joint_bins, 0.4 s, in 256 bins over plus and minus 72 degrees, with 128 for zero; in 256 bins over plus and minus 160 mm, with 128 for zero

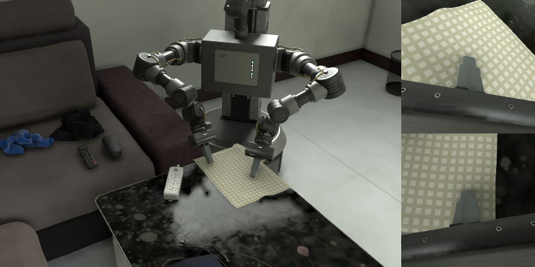R joints 100 17 -110 93 -38 -12 -75, 647 -2 18, 46 46 -76, 82 -55 17, 0. L joints 103 30 -121 104 -35 -43 -31, 690 183 17, 81 -11 -58, -9 -99 7, 0. Torso joints 211. Camera 2007 321 1026, -82 -22 -53, -26 97 0

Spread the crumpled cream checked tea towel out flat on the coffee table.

128 129 128 130 128 127 129 0 128 128 128 129 127 127 129 0 128
